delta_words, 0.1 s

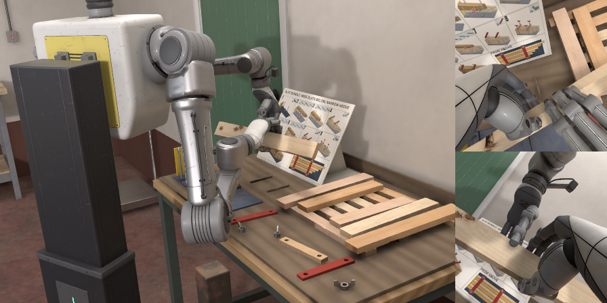R 95 500 1637, 47 57 67, 39 -82 43, 44, tips 13 19 134, 25 80 136, 6 80 135, -11 79 131. L 80 487 1683, -35 81 -48, -59 -58 -56, 12, tips 16 -35 134, 26 -64 135, 7 -64 135, -11 -63 132. Base. Camera 716, -2 31 95, 100 8 0

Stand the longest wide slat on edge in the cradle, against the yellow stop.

R right 0 tipaway 0 close 14t500509499i500495500m500498500r500499500 L right 0 tipaway 0 close 12t502476491i497514494m500506497r500505498 B500500500
